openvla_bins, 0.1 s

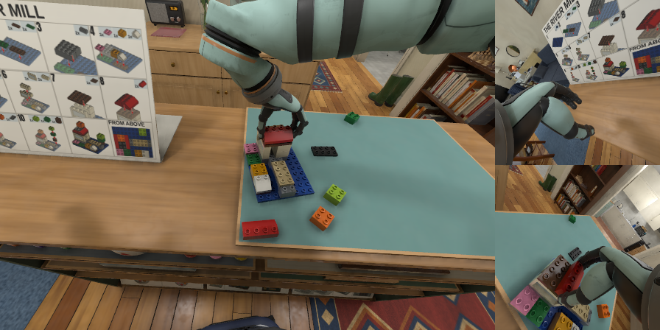R 65 -70 390, -5 63 78, 97 -14 18, 57, tips 13 5 105, 18 75 105, 3 75 105. L -366 7 225, -5 64 77, 74 54 -40, 44, tips 12 -11 104, 18 -67 105, 3 -67 105. Base. Head -9 32. Camera 346, 5 -64 -77

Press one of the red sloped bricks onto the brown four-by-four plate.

128 129 129 128 128 128 136 128 128 128 128 128 128 128 128 128 128 128 128 128 128 128 140 128 128 128 128 128 128 128 128 128 128 128 128 128 128
